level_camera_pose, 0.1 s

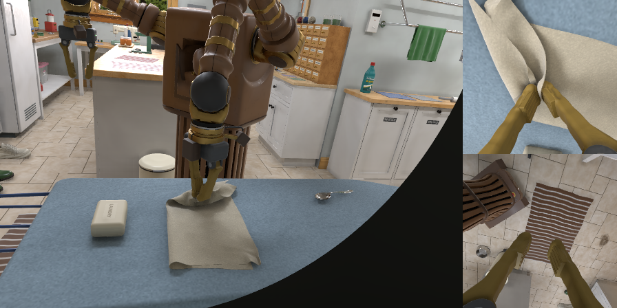R -410 168 907, 0 100 0, -98 0 -21, 25. L -24 322 568, 0 100 0, 69 0 -72, 1. Camera 1235, 4 37 93, 99 -12 0
R398542477500600500402500479025 L494580392500600500569500428001

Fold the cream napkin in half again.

L497580389500600500572500431000
